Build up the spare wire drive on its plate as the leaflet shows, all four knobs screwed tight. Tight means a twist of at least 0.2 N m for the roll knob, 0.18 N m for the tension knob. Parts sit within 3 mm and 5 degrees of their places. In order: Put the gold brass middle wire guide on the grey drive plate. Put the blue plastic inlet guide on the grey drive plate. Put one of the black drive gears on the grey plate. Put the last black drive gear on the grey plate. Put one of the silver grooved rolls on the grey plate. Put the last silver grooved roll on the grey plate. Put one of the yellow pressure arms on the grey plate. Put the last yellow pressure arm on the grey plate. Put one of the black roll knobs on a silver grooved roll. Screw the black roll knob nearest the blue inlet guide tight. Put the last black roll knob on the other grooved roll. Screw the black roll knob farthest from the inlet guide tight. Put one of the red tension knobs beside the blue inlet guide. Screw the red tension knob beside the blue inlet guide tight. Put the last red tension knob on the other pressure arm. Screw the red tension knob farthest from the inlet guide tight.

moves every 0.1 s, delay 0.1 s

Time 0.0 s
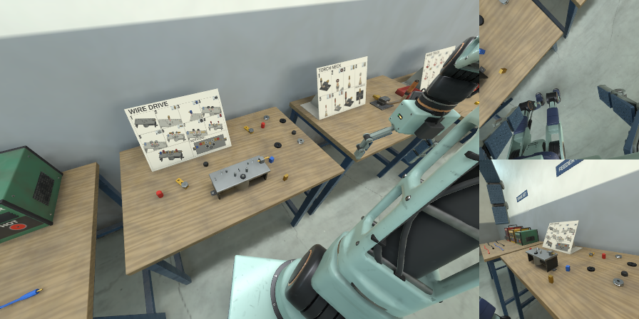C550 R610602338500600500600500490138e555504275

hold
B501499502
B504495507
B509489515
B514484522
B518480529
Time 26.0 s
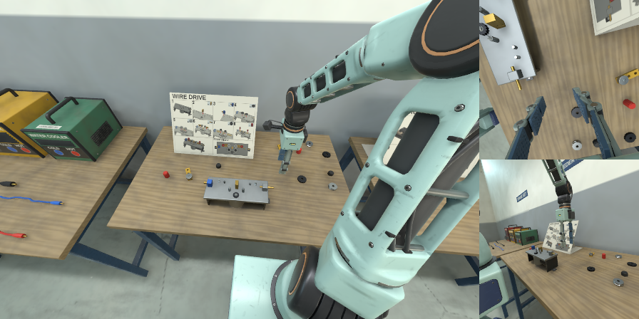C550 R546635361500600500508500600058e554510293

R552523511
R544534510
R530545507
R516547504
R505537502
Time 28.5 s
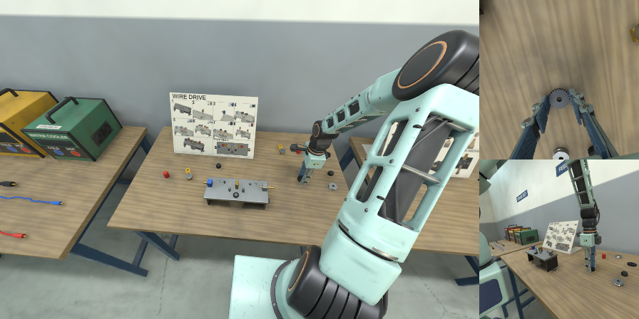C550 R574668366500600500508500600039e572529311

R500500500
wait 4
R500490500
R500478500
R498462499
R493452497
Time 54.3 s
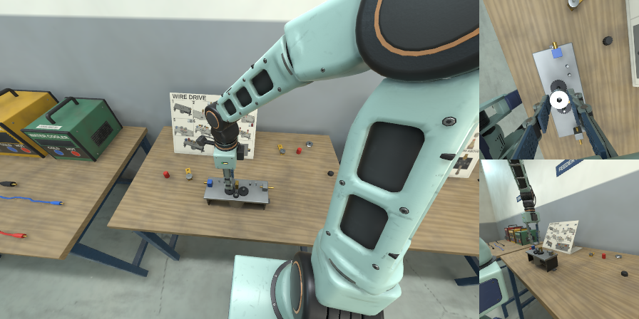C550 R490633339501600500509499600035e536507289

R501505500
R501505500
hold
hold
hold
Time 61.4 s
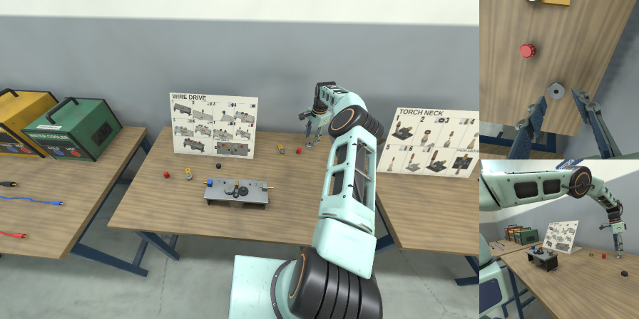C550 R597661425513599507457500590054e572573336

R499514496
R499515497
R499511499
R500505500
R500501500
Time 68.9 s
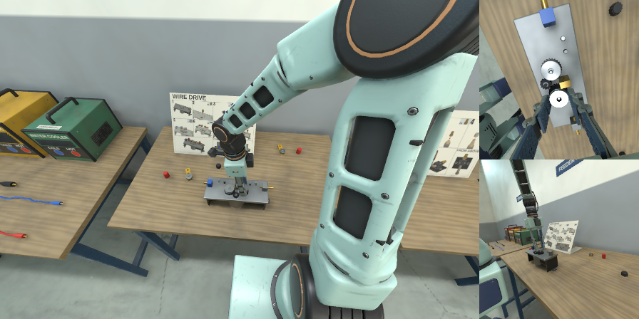C550 R503641338514599499509500600036e535509294

R498501503
R498500502
R497500501
R497500500
R498501499
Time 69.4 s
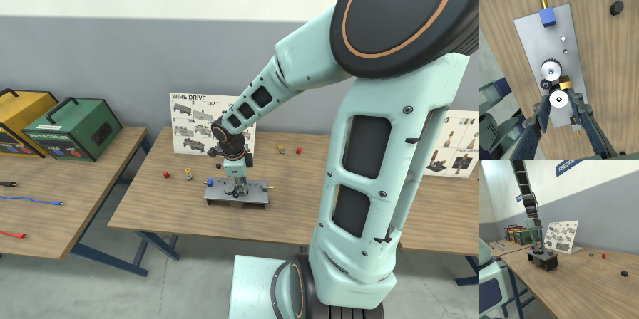C550 R503642338515599499509500600036e534509295

hold
R499501500
R499500501
R499500501
hold
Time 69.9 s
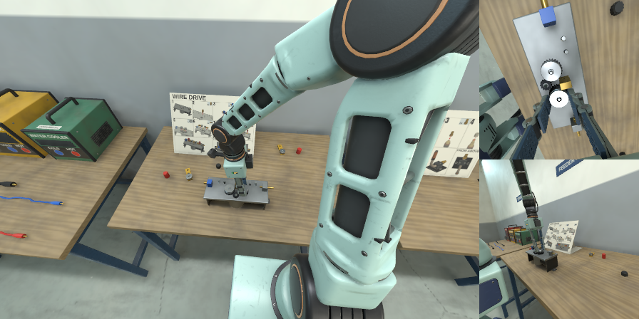C550 R503642338515599499509500600036e534509295

hold
R499501501
R499502501
R499503501
R499504500
R499504500
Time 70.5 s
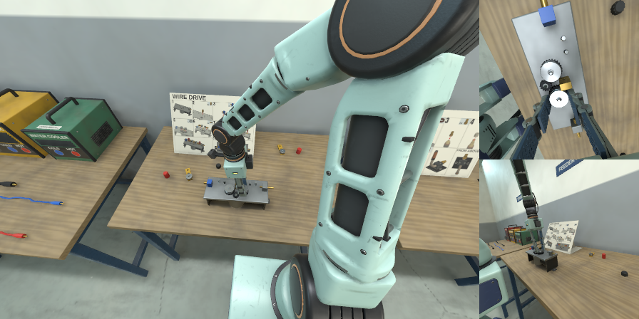C550 R503643338515599499509500600036e534510295

R499503501
R499502501
R500503501
R500500500
hold
hold
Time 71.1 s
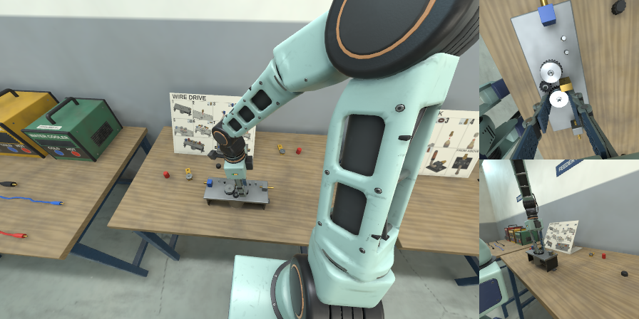C550 R503644338514599499509499600036e534510296

hold
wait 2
R499500501500500500510
hold
R500500500
hold
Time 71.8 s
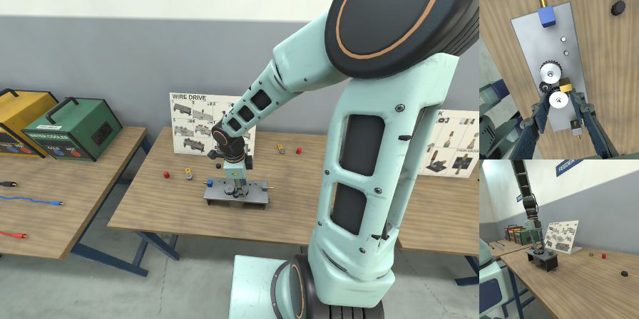C550 R503644338514599499509499600046e534510296

hold
R500499500
R500498500
R501491502500501500500
R504484506500503500500
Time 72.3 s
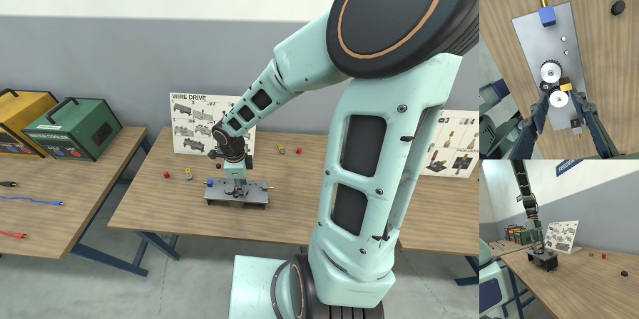C550 R503643338514599499509500600046e534510296

R513483519500509501500
R522486535500517502496
R529494544500522503500
R532501548501524502500
R533504550501524502500
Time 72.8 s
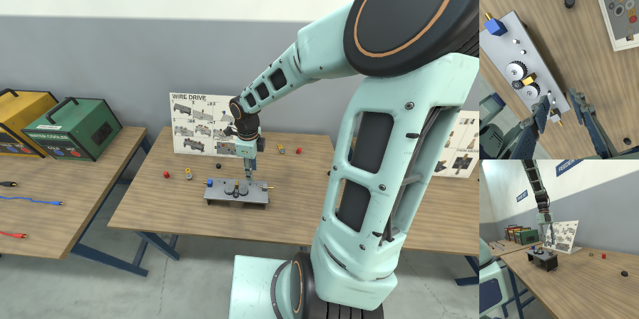C550 R514637354510599496536500593042e539510297

R531504549501524502500
R532505550502525502500
R532505549503524502500
R532505549503524501500
R532505549503523501500
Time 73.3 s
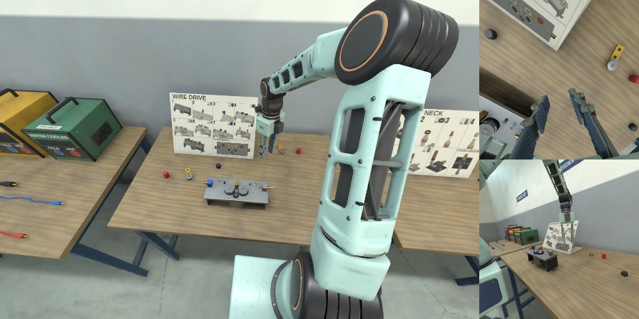C550 R531639381504600495574501567042e546521312

R532505551503524501500
R532505549503524501500
R531510549503524500500
R530517547503523500500
R523528538503518500500
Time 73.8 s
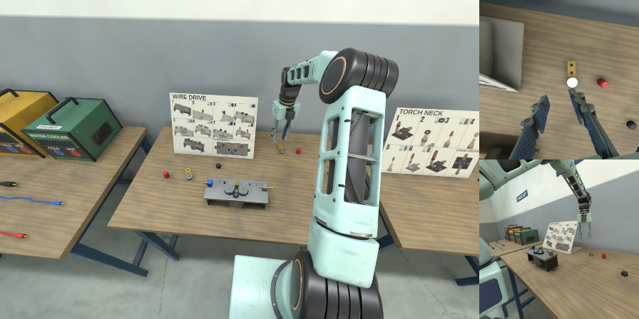C550 R549643409500600497596501527042e551539327

R517538526503513500500
R507536514
R502527505502502499500
R499514500
hold
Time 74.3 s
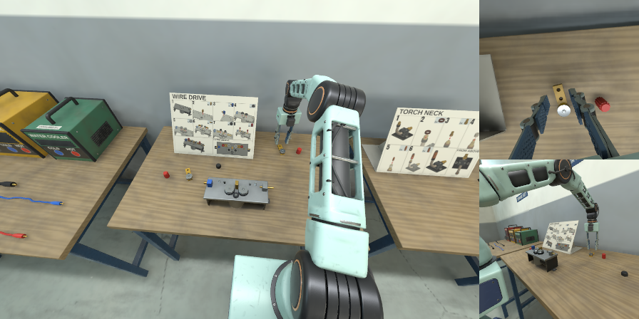C550 R555659418500600500599500510042e553557337

R499500500
hold
hold
hold
R501507499
R502515498
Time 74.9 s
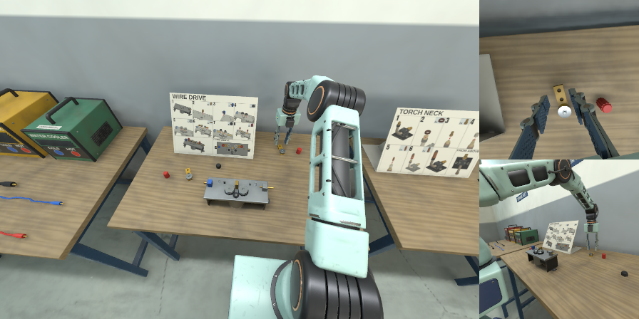C550 R555660418500600500599500511042e552556337

R501519499
R500517500
R500511500
hold
hold
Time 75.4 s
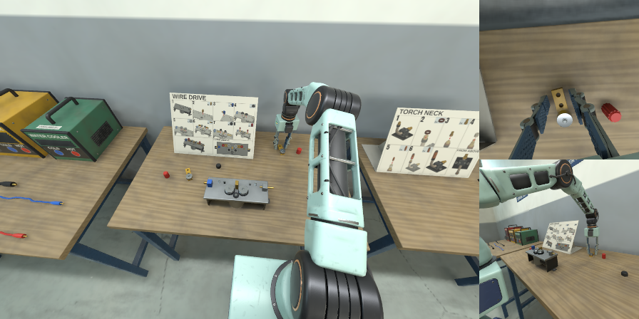C550 R556668418500600500599500511042e553560338

R500500500500500500460
R500500500500500500460
R500500500500500500460
R500500500500500500464
hold
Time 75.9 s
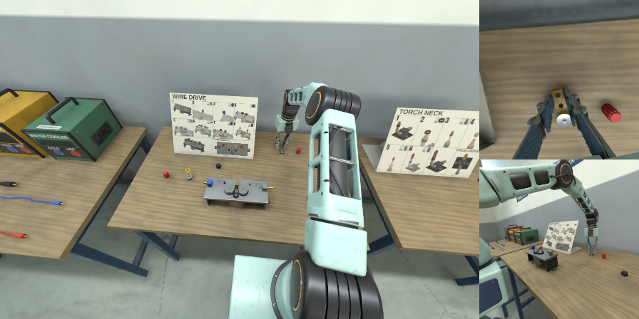C550 R556668418500600500599500511022e553560338

hold
hold
hold
R500490500
R500477499e504487494
R498461498500499500500
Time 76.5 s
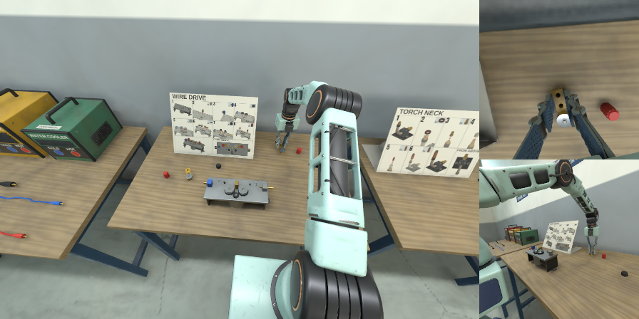C550 R556665418500600501599500511021e553559338

R495450495500497501500
R487447488499494501500
R479451480499489500500
R469464471500483499500
R461478464499480500500
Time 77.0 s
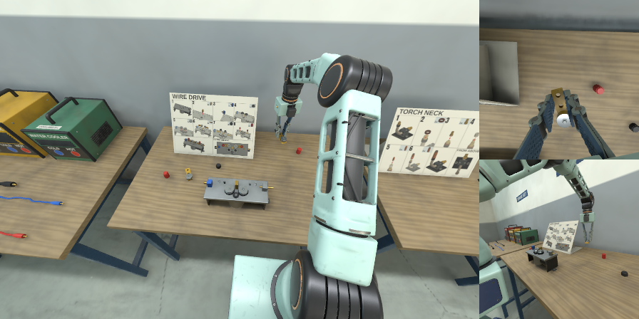C550 R549639411500600501597500524021e552542329

R457488460499478500500
R456494460499476500500
R456497460499477500500
R456498459499477501500
R456497459499477500500
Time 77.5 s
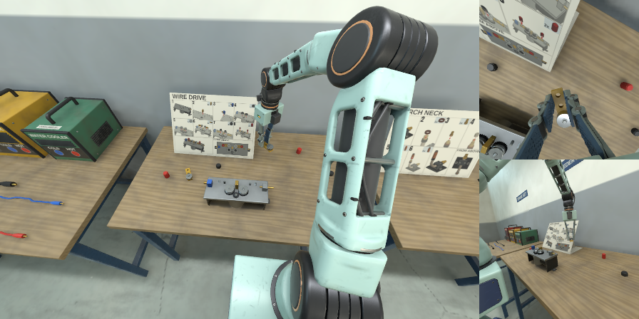C550 R525635389500600501578499562021e546524315

R456497459499477500500
R456497460499477500500
R457497460499477500500
R456497459499477500500
R457498460499477501500
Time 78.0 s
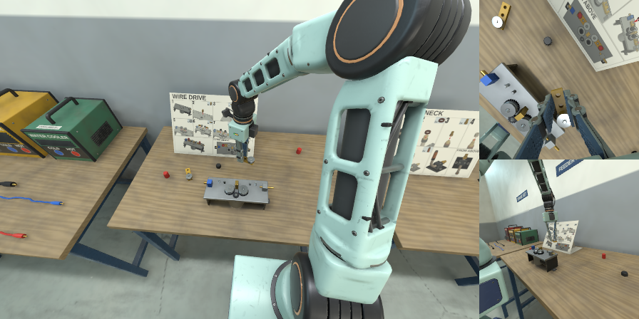C550 R501633367500600501544499590021e539515305

R458501461499478501500
R462503464500480500500
R473508475500486500500
R485512487499492501500
R494511495499497501500
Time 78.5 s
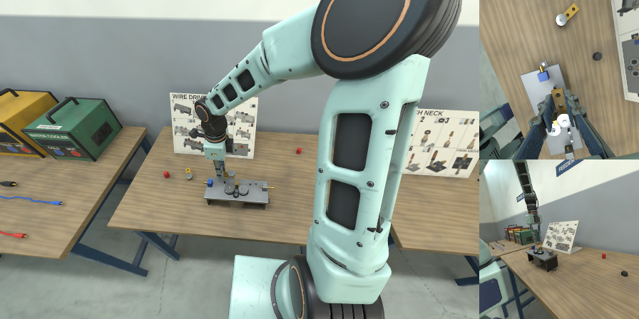C550 R481636349500600501510499599021e532512300

R499508499
R500505500
R500505500
hold
hold
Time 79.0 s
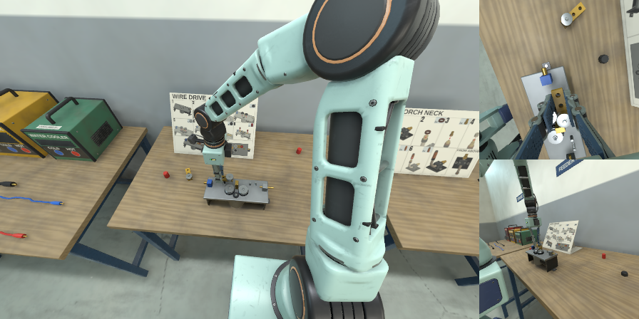C550 R480640348499600500509500600021e531514302

hold
R501501500
R502503500
R502505500
R501504500
R500503500
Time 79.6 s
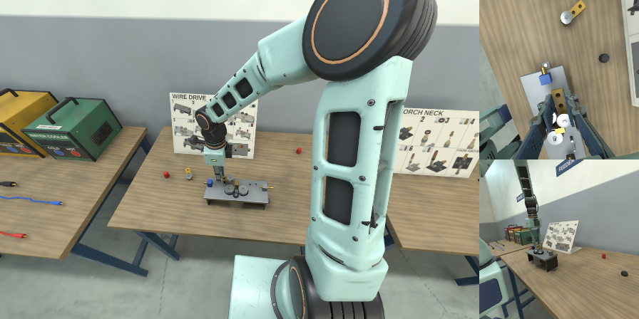C550 R481641348499600501509500600021e531514303

hold
R500502500
R500502500
R500502500
R500503500e502502505
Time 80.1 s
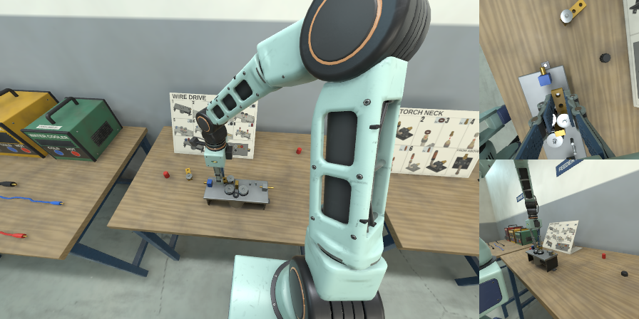C550 R481643348499600501509500600021e531515304

R500504500e502503505
R500505500
R500506500500499500500
R500506500
R500505500
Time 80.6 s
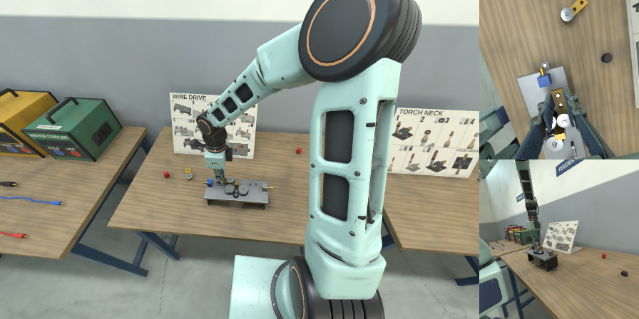C550 R481645348500600500508500600021e531516306

R500503500
R500502500
R500502500
R500503500
R500504500
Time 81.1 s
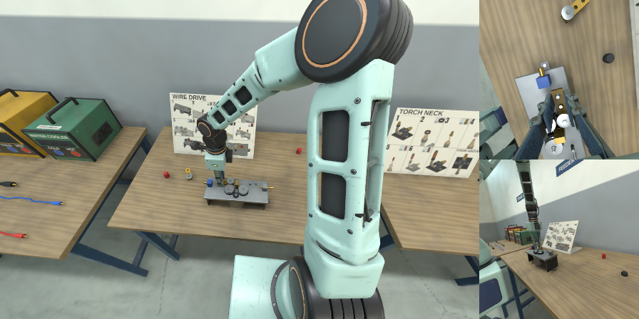C550 R481647348500600500508500600021e530517307

R500500500
R500500500500500500500
hold
hold
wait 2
R500500500500500500510
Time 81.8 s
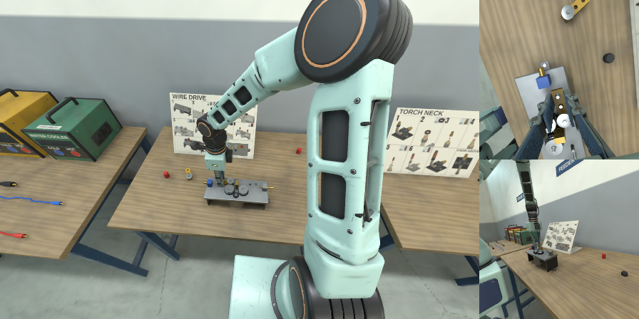C550 R481647348500600500508500600021e530517307

hold
hold
hold
hold
R500499500
R500494500
